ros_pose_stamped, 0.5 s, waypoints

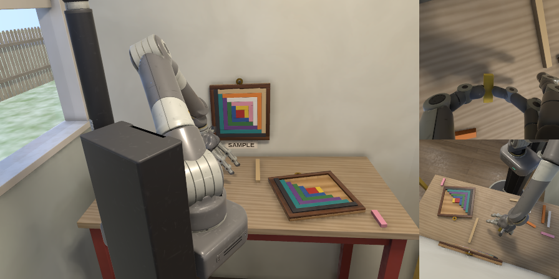R 507 355 912, 17 -12 -98, 20 -97 15, 12, tips 0 -20 158, 30 105 171, 0 15 160, -30 105 170. Base. Camera -383 -481 1573, 66 63 -40, 67 -74 -6
pose: {position: {x: 0.5069, y: 0.3551, z: 0.9123}, orientation: {x: 0.989, y: 0.105, z: 0.078, w: 0.067}}
gripper: {position: 0.0122}
thumb: {thumb_x: 0.0000, thumb_y: -0.0200, thumb_z: 0.1577}
index: {index_x: 0.0303, index_y: 0.1050, index_z: 0.1708}
middle: {middle_x: 0.0000, middle_y: 0.0154, middle_z: 0.1604}
ring: {ring_x: -0.0303, ring_y: 0.1055, ring_z: 0.1704}
base: {forward: 0.0000, left: 0.0000, turn_left: 0.000}

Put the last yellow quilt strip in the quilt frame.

pose: {position: {x: 0.5775, y: 0.1831, z: 0.9126}, orientation: {x: 0.990, y: -0.096, z: 0.062, w: 0.085}}
gripper: {position: 0.0000}
thumb: {thumb_x: 0.0000, thumb_y: -0.0177, thumb_z: 0.1566}
index: {index_x: 0.0303, index_y: 0.1045, index_z: 0.1710}
middle: {middle_x: 0.0000, middle_y: 0.0116, middle_z: 0.1586}
base: {forward: 0.0003, left: 0.0000, turn_left: 0.000}
